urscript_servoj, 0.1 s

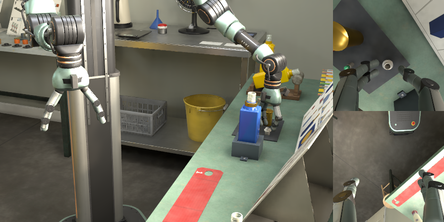R joints 24 0 81 0 -105 -90, 545 -237 253, 0 0 -100, 0 100 0, 126, tips 0 -75 146, 12 74 147, -12 74 147. L joints 4 33 51 -141 62 -22, 361 537 46, 0 0 -100, 100 2 0, 41, tips 0 30 145, 12 -29 147, -12 -29 146. Torso joints 945. Base. Camera 1629 -481 690, -85 40 -35, 42 91 1
servoj([0.4268, 0.0006, 1.4084, -0.0006, -1.8350, -1.5710]) # right
rq_move(0) # right
set_thumb([0.000, -0.075, 0.146]) # right
set_index([0.012, 0.074, 0.147]) # right
set_middle([-0.012, 0.074, 0.147]) # right
servoj([0.0711, 0.5844, 0.8919, -2.4646, 1.0826, -0.3887]) # left
rq_move(172) # left
set_thumb([0.000, 0.030, 0.145]) # left
set_index([0.012, -0.029, 0.147]) # left
set_middle([-0.012, -0.029, 0.146]) # left
set_torso([0.945])
set_base([0.000, 0.000, 0.0000])

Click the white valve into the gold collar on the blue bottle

servoj([0.4257, 0.0007, 1.4107, -0.0005, -1.8359, -1.5710]) # right
servoj([0.0910, 0.5698, 0.8437, -2.4753, 1.0550, -0.4085]) # left
rq_move(194) # left
set_thumb([0.000, 0.022, 0.143]) # left
set_index([0.012, -0.023, 0.146]) # left
set_middle([-0.012, -0.023, 0.145]) # left
set_base([0.000, 0.000, -0.0004])
